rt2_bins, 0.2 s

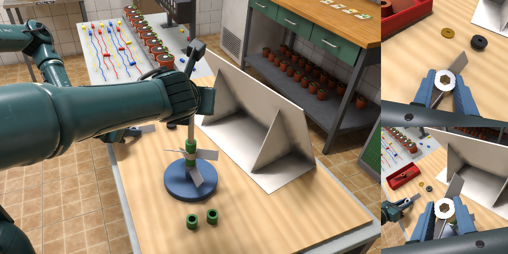R 559 159 306, 18 80 -57, 98 -22 0, 29. L 390 406 29, 60 55 -57, 68 -74 0, 29. Camera 525 -356 656, 5 77 -63, 100 -6 0

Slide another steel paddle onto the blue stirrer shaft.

0 130 145 126 128 128 128 255 128 128 128 128 128 128 255
